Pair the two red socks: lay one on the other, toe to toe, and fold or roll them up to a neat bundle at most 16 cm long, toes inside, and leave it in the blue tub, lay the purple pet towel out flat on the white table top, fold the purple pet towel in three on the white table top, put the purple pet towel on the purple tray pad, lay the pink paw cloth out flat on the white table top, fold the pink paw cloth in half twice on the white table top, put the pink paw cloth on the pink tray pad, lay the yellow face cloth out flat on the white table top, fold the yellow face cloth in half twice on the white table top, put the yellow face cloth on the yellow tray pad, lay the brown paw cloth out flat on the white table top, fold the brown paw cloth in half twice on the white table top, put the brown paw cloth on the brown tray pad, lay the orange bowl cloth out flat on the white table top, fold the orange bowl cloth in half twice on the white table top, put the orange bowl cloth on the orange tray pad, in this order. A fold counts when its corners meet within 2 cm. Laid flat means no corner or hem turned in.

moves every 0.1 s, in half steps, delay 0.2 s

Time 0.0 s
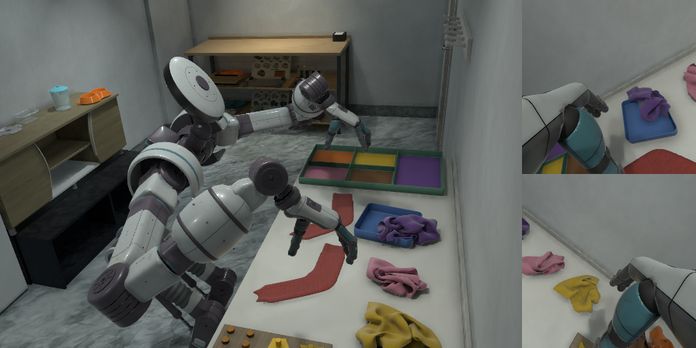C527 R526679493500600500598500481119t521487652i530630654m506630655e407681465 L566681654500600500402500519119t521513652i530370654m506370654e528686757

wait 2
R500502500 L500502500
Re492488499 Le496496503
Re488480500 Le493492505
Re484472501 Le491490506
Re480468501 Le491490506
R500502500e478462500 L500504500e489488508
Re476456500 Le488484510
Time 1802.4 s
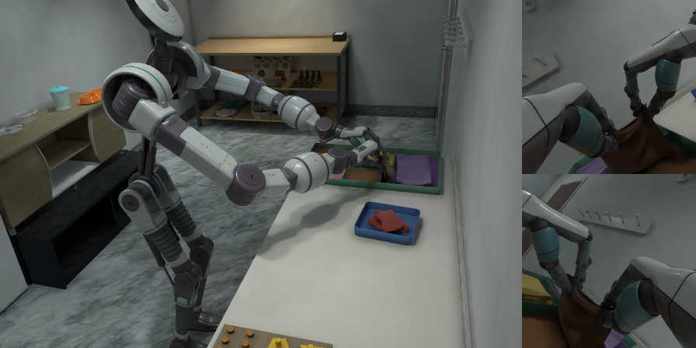C527 R612725708563571533562429533002t522543654i530566656m506565655e474690610 L610725732564571469436571531001t522456655i531435656m506434656e476670827

R515496491500488500500t500518495 L503496491502490500500
R511498492500492502500 L503496495500492500500
R507498495 L500502498500494502500
R504496497500498500500
hold
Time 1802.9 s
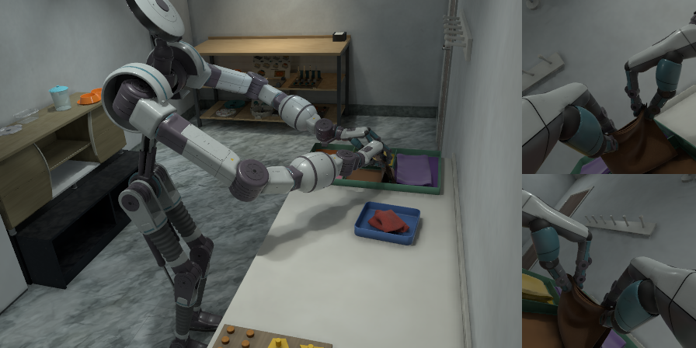C527 R615724706559571538560429538002t523544655i530566656m506566655e477686609 L611724731566571475434571525001t522456655i531435656m506434656e478668825

hold
hold
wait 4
L502498500e491514497
hold
Le485524497
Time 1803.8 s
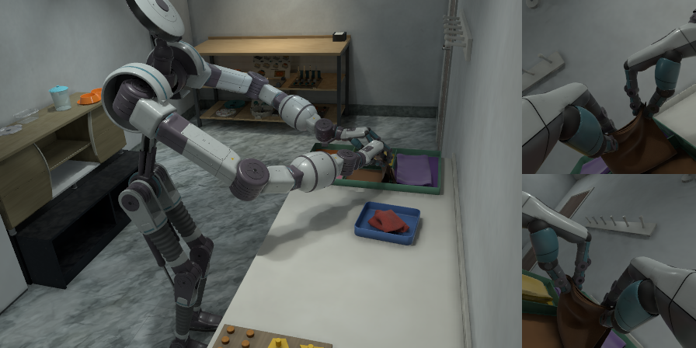C527 R615724706559571538559429539002t523544655i530566656m506566655e477686609 L611724731566571475434570525001t522456655i531435656m506434656e478669825

R504502499 L504498501
R512500498 L510500500e494522491
R514502498 L512500500
R508508499 L506512501
R496512503500504500500 L501512506500502498500
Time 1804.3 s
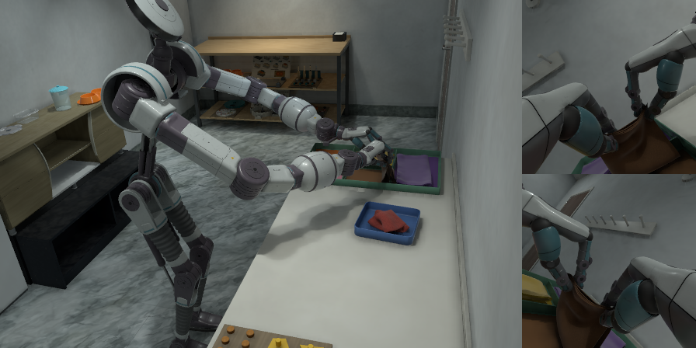C527 R617724706559571538559429539002t523544655i530566656m506566655e478686611 L613724731566571475433570525001t522456655i531435656m506434656e476673823

R487508508500506500500 L494510509500506498500
R479506510500510500500 L486506513500510500500
R473506511500512500500 L484502515500512500500
R471508511500512500500 L482506515500512500500
R473506511500510498500e483522497 L484508513500512500500
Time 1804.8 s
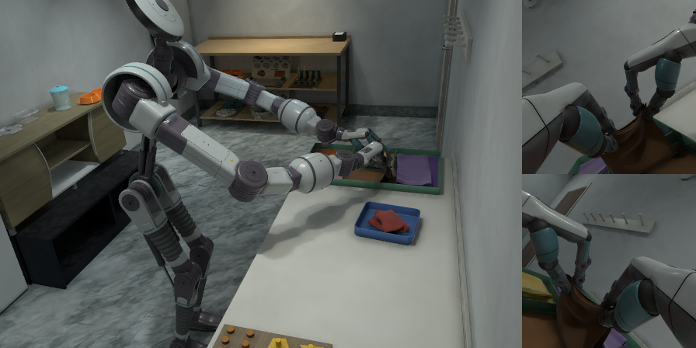C527 R613727708561571535562430535002t522544655i530566656m506566655e474690612 L611726733564571471435571529001t522456655i531435656m506434656e473676825

R475508510500510498500 L486506511500512500500
R477508510500512500500 L486508513500512500500e469534499
R478512512500512500500 L487510508500512500500
R476512512500512500500 L488512510500512500500
R475514510498510500500 L488514510500510500500
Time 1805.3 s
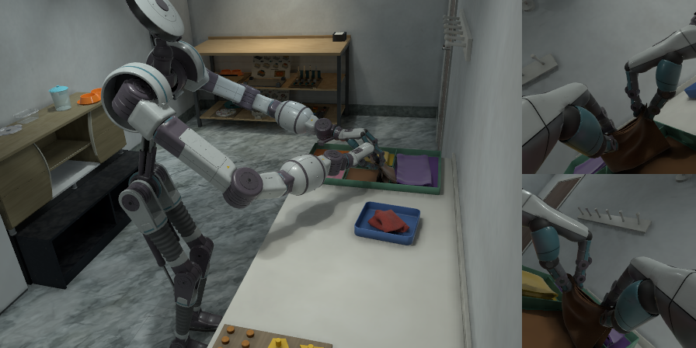C527 R607729711565571528565429528002t522544655i530566656m506566655e470696612 L607728735561571465439571536001t522456655i531435656m506434656e466684825

R477512510498510498500 L486514513500510500500e449588454
R479512510500510498500 L488514512500510500500
R478518512500510500500 L486522513500510500500
R479512510500510500500 L492512512500508498500
R479514510500510500500 L490516510500508500500
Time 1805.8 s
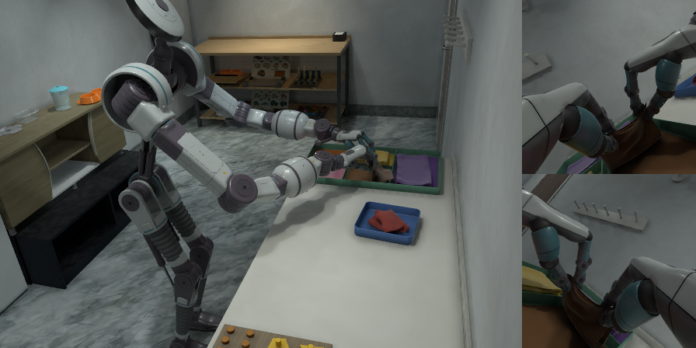C527 R601732713567571522567429522002t522544655i530566656m506566655e464703615 L603732738557571459443570542001t522456655i531435656m506434656e455703815

R479518508500510500500 L489516508500510500500
R481516507500510500500 L489518508500510500500
R481518507500510500500 L489518508500510500500
R481518509498510498500 L491518508500508500500
R481520509498510498500 L491518508500508500500
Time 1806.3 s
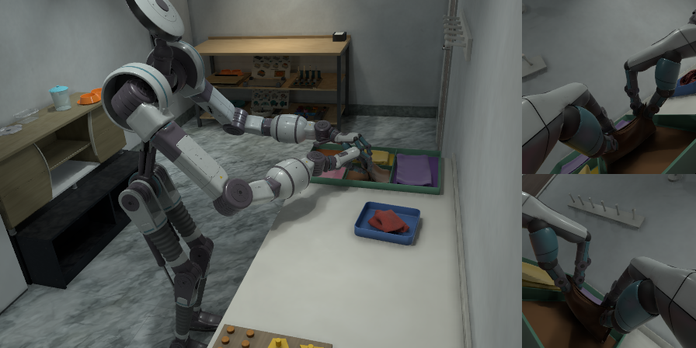C527 R596736715569571517569429516002t522544655i530566656m506566655e459709620 L600736740554571454447571546001t522456655i531435656m506434656e452708810

R483520507500508500500 L491518506500508500500
R483520505500508500500 L490520504500508500500
R485518505500508500500e488510512 L492520503500506500500
R487516504500506500500 L494516503500506502500
R492510503 L496512503
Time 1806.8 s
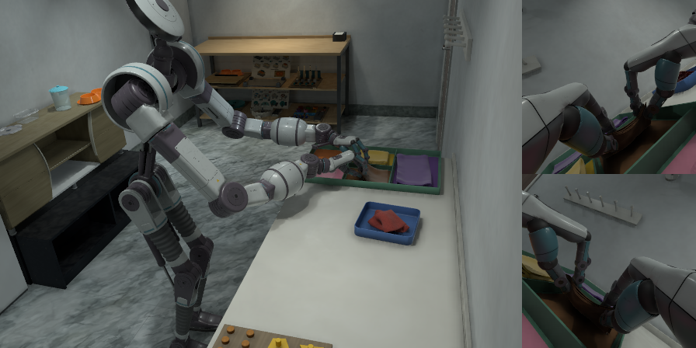C527 R591742717570571511570429511002t522544655i530566656m506566655e455714625 L598741741551570450450571550001t522456655i531435656m506434656e451711807

R494510501498502500500
L498504500
hold
hold
hold
Rt500515495i499489496m500496498 Lt501484495i499510496m500505497
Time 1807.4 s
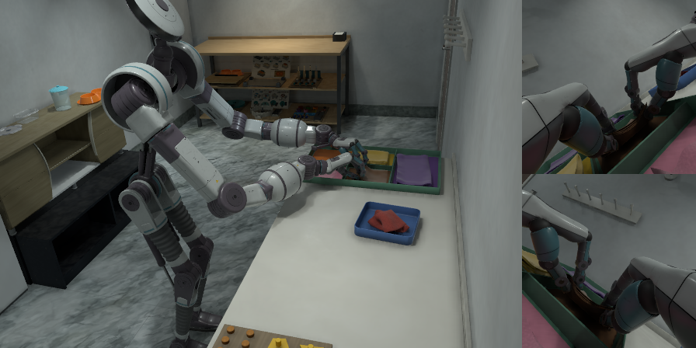C527 R590743717570571509570429510002t522544655i530566656m506566655e454715626 L597743741549571449450571550001t522456655i531435656m506434656e451711807

Rt500508497i499497498m500501499 Lt500492497i499502498m500499498
Rt499501498i499505499m500506499 Lt500499498i499494499m500494498
Rt499500499i500510500m500507499 Lt500501499i499489501m500494499
Ri500506499m500506500 Lt500502499i499494499m500495499
Rt500498500i500503499m500503500
Rt500499500i500499499 Li500502499m500499500
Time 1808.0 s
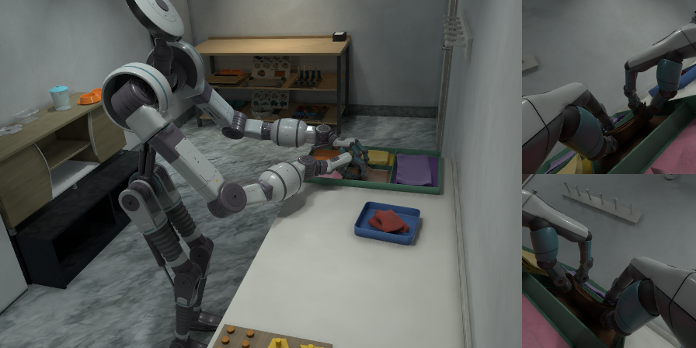C527 R590743717570571509570429510008t521544653i530573655m506572654e454715626 L597743741549571450450570551008t522456653i530426656m506428654e451711807

Rt500499500 Lt500501500i500501500
R502498502t500496500i500503500m500503500 L502498498t500504500i500497500m500496500
R504496501t500499500i500501500m500501500 L504496497t500501500i500499500m500499500
R506494501t500496500i500504500m500504500 L504494497t500504500i500496500m500497500
R506494501t500499500i500501500m500501500 L504494497t500501500i500499500m500499500
R506492501t500495500i500504500m500504500 L505492495t500505500i500496500m500496500
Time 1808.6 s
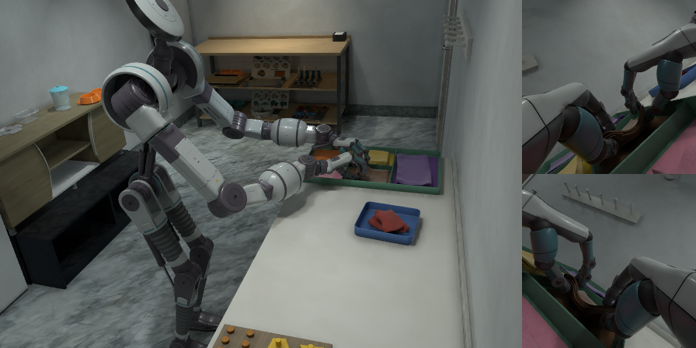C527 R591743717570571509570429510014t521541653i530575654m506575654e454714626 L597743741549571450450570551014t521459653i529425655m506424654e451710807

R506494501t500499500i500501500m500501500 L505492495t500501500i500499500m500499500
R506496501t500496500i500504500m500504500 L505494495t500504500i500497500m500497500
R506496501t500499500i500501500m500501500 L503496495t500501500i500499500m500499500
Rt500496500i500504500m500504500 Lt500504500i500496500m500496500
R502496502t500493500i500506500m500506500 Lt500506500i500493500m500493500
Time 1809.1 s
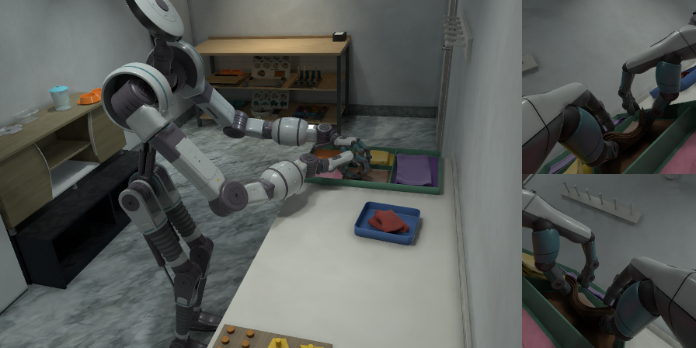C527 R592742717570571509570429510021t521538653i530578654m506579654e455714627 L598741740549571450450570551020t521462653i530422655m506422654e453710807

Rt500491500i500509500m500509500 L500500498t500509500i500491500m500491500
Li500493500m500493500
hold
Lt500502500
hold
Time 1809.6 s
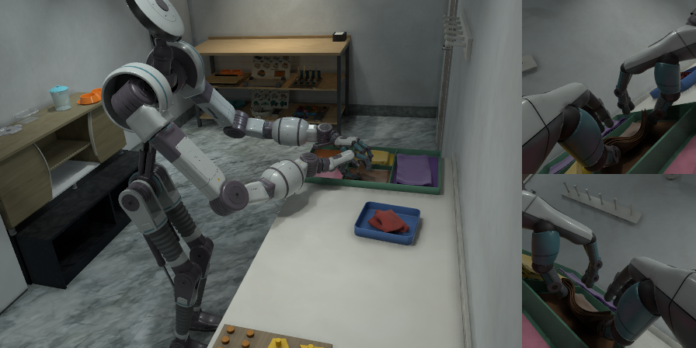C527 R593741718570571509570429510041t521528653i530589654m506589654e456713627 L599741739549571450450570551041t521472653i530411655m506411654e453710807

hold
R496500501t501499500i500501500m500501500 L498500502i500499500m500499500
R494500501 L494500503
R490500504 L490500504e490506500
R489500504 L488500502
R487500504 L486500502
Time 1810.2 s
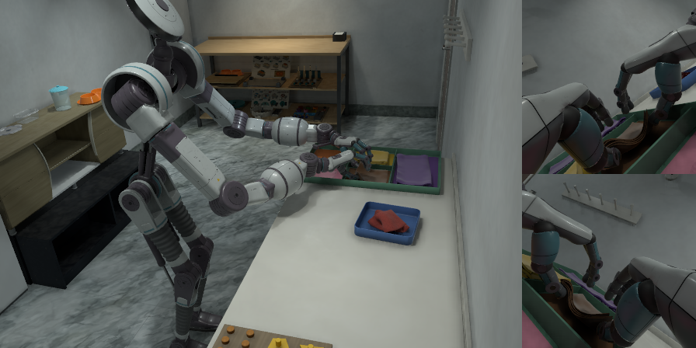C527 R592741718570571509570429510043t522527653i530590654m506590654e455714627 L598741740549571450450570551043t521473653i530410655m505410654e452710807

R485500505 L485500507
R485500505 L483500507
R485502505 L483498505
R485498505 L485498505
R485496505 L487498504
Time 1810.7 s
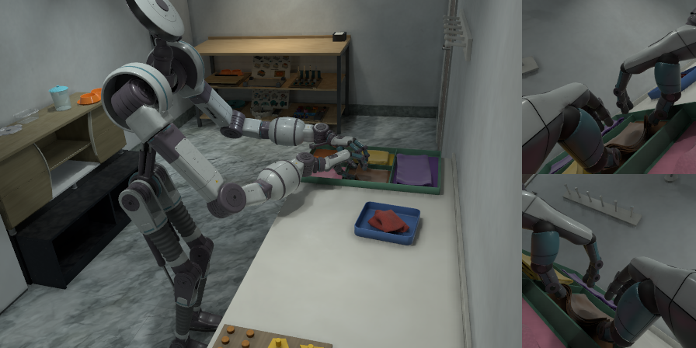C527 R588741719570571509570429510043t522527653i530590654m506590654e453715626 L594741741549571450450570551043t521473653i530410655m505410654e449710809

R489494504 L488494502
R492490503e501498494 L492488501
R492482503 L492482503
R490476502 L490476504
R485470505 L485470505
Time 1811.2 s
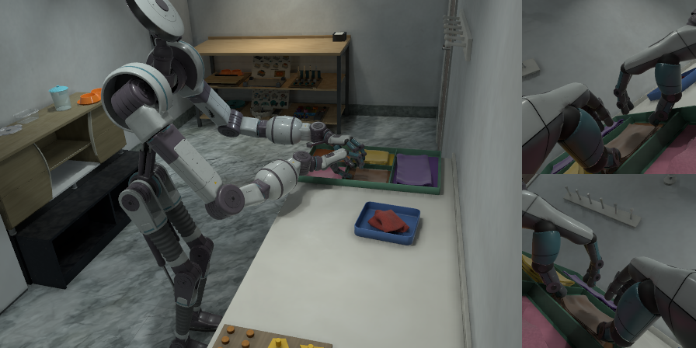C527 R585738720570571509570429510043t522527653i530590654m506590654e452716625 L591738742549571450450570551043t521473653i530410655m505410654e445709813

R483460507e504496487 L482462503
R481452505 L481452505
R479448506 L479448506
R485462505 L485462507
L492484503
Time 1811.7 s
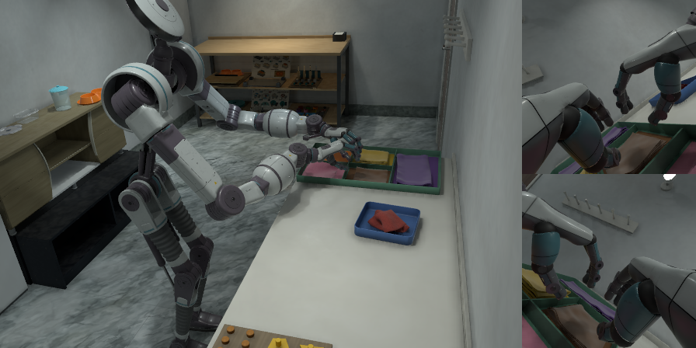C527 R580728722570571509570429510043t522527653i530590654m506590654e452715622 L586727743549571450450570551043t521473653i530410655m505410654e443703823

R500500500 L498498500500502500500
L502500500
hold
hold
hold
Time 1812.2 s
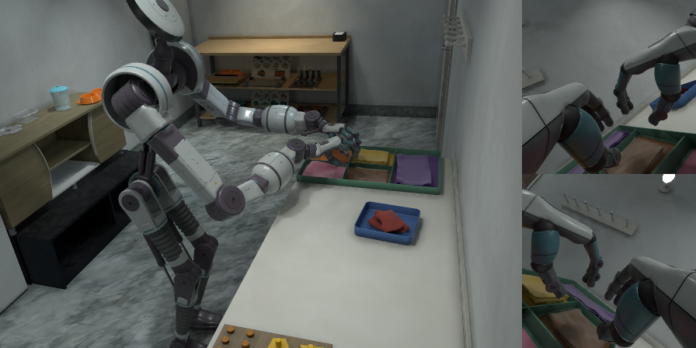C527 R580726722570571509570429510043t522527653i530590654m506590654e452715622 L585725743549571450451570551043t521473653i530410655m505410654e442701824

B500498500
R500500500 B500495500
B500492500
R500498498502500500500 B499489500
B499485500
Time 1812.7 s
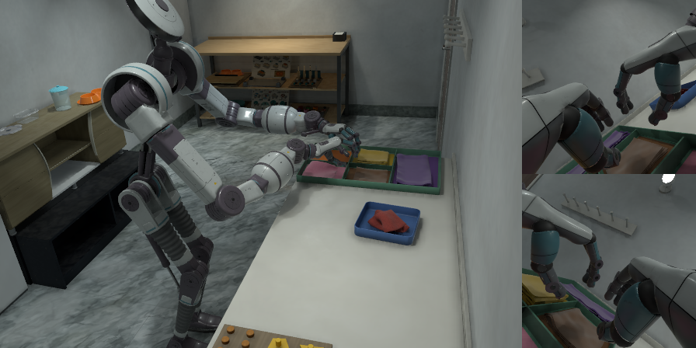C527 R579726720570571509570429510043t522527653i530590654m506590654e452715620 L585725742549571449451570551043t521473653i530410655m505410654e442701822

B499482500
B499480500
B499478500
B499475500
B499472500
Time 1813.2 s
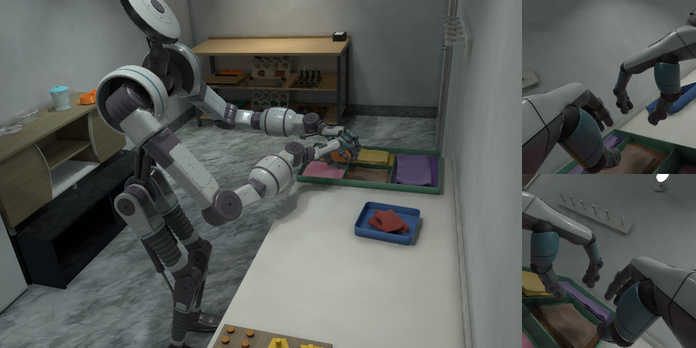C527 R577725711570571510570429510043t522527653i530590654m506590654e449715611 L582725733549571449451570551043t521473653i530410655m505410654e440701813

B499470500
B499468500
B499466500
B498464500
B498463501
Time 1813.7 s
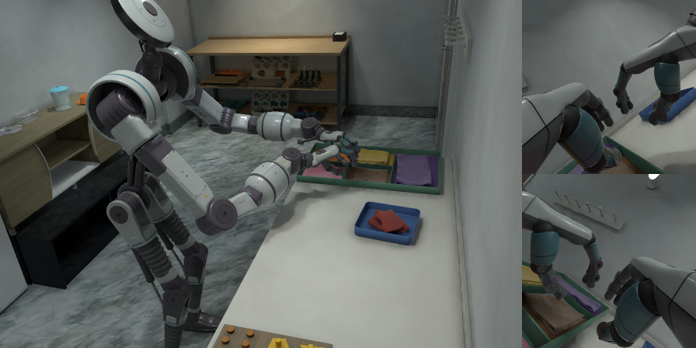C527 R573725695570571510570429510043t522527653i530590654m506590654e446715596 L579725717549571449451570551043t521473653i530410655m505410654e436701798

B498462501
B499461500
B498460500
B498459500
B498459500
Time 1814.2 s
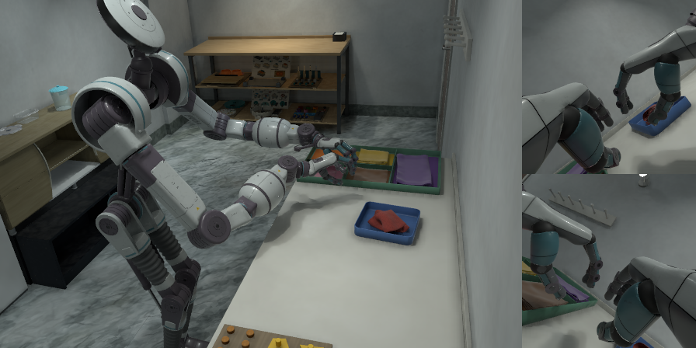C527 R568725676570571510570429510043t522527653i530590654m506590654e441715576 L574725698549571450451570551043t521473653i530410655m505410654e431701778

B499459500
B499459500
B498459500
B498460500
B498462500
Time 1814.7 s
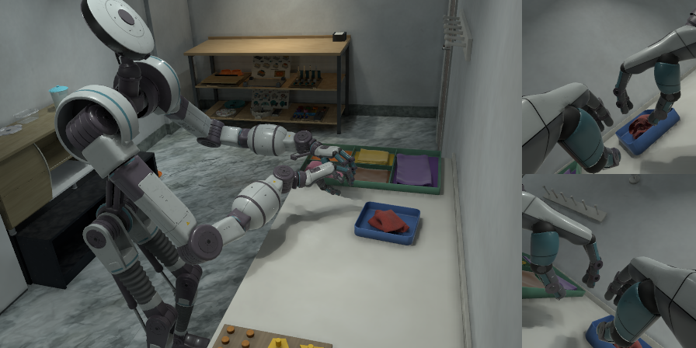C527 R563725655570571510570429510043t522527653i530590654m506590654e436715555 L569725676549571450450570551043t521473653i530410655m505410654e426701757

B498463500
B499464500
B499465501
B499467501
B498469500
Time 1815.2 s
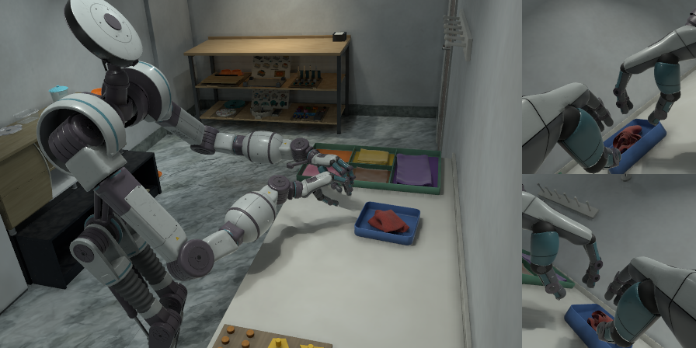C527 R559725636570571510570429510043t522527653i530590654m506590654e432715536 L564725658549571450450570551043t521473653i530410655m505410654e421701738

B499472500
B499474500
B499476500
B499479500
B499482500
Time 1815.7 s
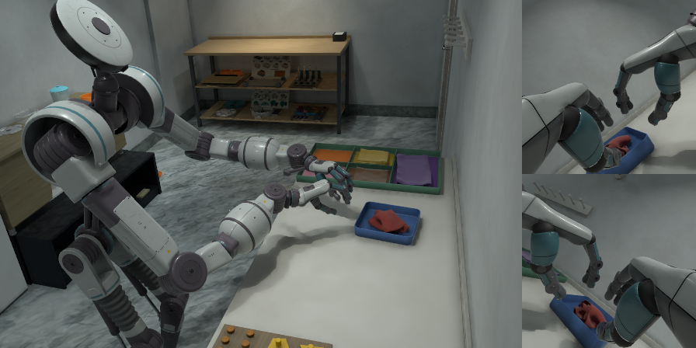C527 R555725622570571510570429510043t522527653i530590654m506590654e428715522 L561725644549571450450570551043t521473653i530410655m505410654e418701724

B499485500
B499487500
B500491500
B500494500
hold
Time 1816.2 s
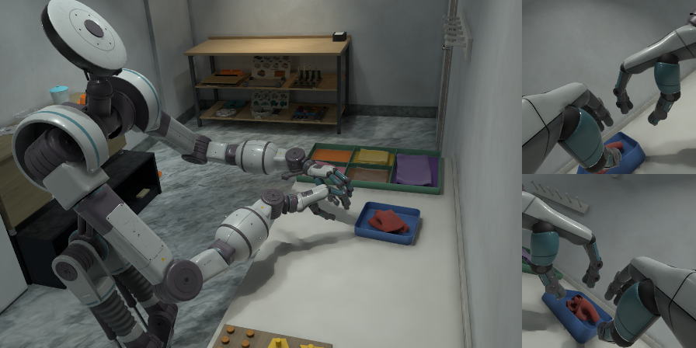C527 R553725614570571510570429510043t522527653i530590654m506590654e426715514 L559725636549571450450570551043t521473653i530410655m505410654e416701716

R500502502
hold
hold
hold
hold
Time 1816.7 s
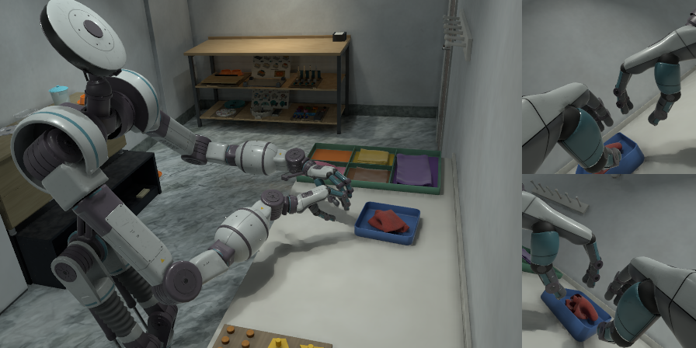C527 R553725614570571510570429510043t522527653i530590654m506590654e426715514 L559725636549571450450570551043t521473653i530410655m505410654e416701716

R497496482500502502500
R495492462501504504500t500499500i500501500m500501500
R493488438499506508500e494494452
R492486420500508510500t500498500i500501500m500501500
R494486406500508510500e488486433
